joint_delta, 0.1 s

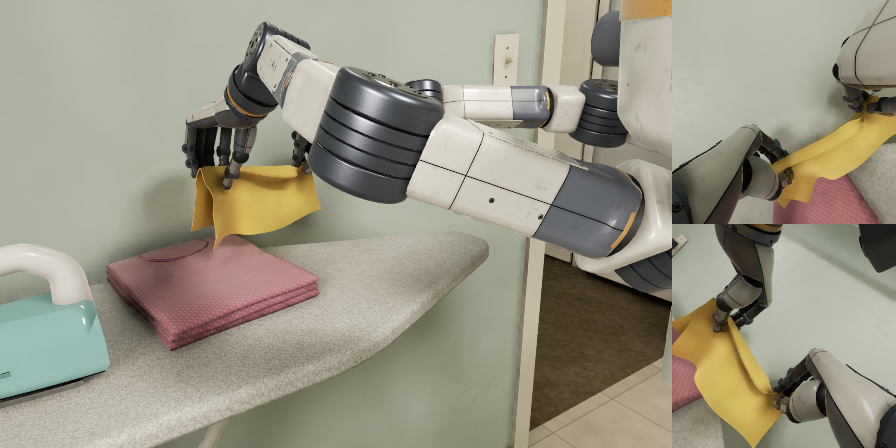R joints 104 -22 -92 46 -140 46 -119, 585 268 1025, 59 20 -78, 66 44 61, 0, tips 15 37 125, 21 52 126, 4 52 127, -13 47 121, -27 49 110. L joints -38 118 50 82 83 -56 27, 553 409 1027, 22 15 -96, -96 -16 -25, 0, tips 16 -41 123, 21 -55 125, 5 -56 125, -13 -51 122, -27 -53 109. Torso joints 434. Camera -158 628 1196, 83 -46 -32, -50 -86 -5

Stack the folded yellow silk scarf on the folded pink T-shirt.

R491505490520481506525500t503520492i498486494m500492496l500500500 L504486491524481503513500t501488495i499508497m500504499l500500500
